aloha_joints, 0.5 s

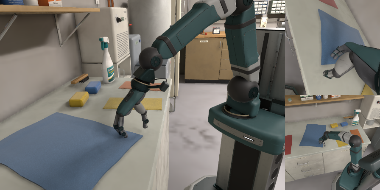R joints 12 9 115 31 0, 528 -87 904, -19 4 -98, 96 -21 -19, 57, tips 15 11 124, 21 83 125, 4 83 125. Torso joints 480. Camera 816 417 1262, -50 -78 -38, -83 56 -4
[0.216, 0.149, 2.003, 0.539, 0.003, 0.60, 0.015, 0.011, 0.124, 0.021, 0.083, 0.125, 0.004, 0.083, 0.125, 0.480]

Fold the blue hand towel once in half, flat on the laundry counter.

[0.314, 0.032, 2.149, 0.513, 0.000, 0.62, 0.015, 0.011, 0.124, 0.021, 0.083, 0.125, 0.004, 0.084, 0.125, 0.479]
